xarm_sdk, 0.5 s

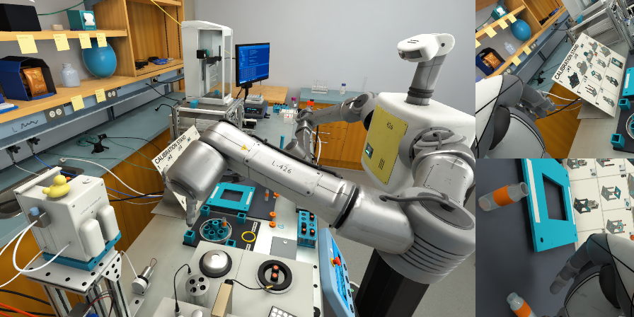R 497 -282 58, 15 -55 -82, 94 34 -5, 17, tips 15 27 134, 17 74 136, 7 47 79, -11 43 71. L 726 335 351, 13 -23 -97, -50 83 -26, 104, tips 9 10 133, 25 -112 135, 6 -113 135, -11 -113 131. Base. Camera 577 830 731, 4 -89 -46, -100 -6 3
right.set_servo_cartesian([496.5, -281.6, 58.3, -176.3, 34.4, 111.9])
right.set_gripper_position(137)
right.move_thumb(14.7, 27.3, 134.2)
right.move_index(16.5, 73.8, 135.6)
right.move_middle(6.8, 46.5, 79.5)
right.move_ring(-10.7, 43.4, 70.9)
left.set_servo_cartesian([726.3, 334.7, 350.8, -164.8, -0.3, -149.2])
left.set_gripper_position(850)
left.move_thumb(8.8, 10.0, 133.1)
left.move_index(24.9, -112.4, 134.9)
left.move_middle(6.5, -112.7, 135.3)
left.move_ring(-11.4, -113.2, 131.3)
base.move(0.0, 0.0, 0.0)

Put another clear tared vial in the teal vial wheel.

right.set_servo_cartesian([481.5, -279.6, 58.2, -172.7, 44.6, 114.5])
right.set_gripper_position(136)
right.move_thumb(14.7, 28.0, 134.2)
right.move_index(16.5, 73.2, 135.6)
right.move_middle(6.8, 47.1, 80.0)
right.move_ring(-10.8, 43.4, 70.6)
left.set_servo_cartesian([725.4, 334.9, 351.3, -164.8, -0.2, -149.2])
left.move_thumb(8.8, 9.9, 133.1)
left.move_index(24.9, -112.5, 134.8)
left.move_middle(6.4, -112.6, 135.3)
base.move(0.0, -0.2, 0.0)
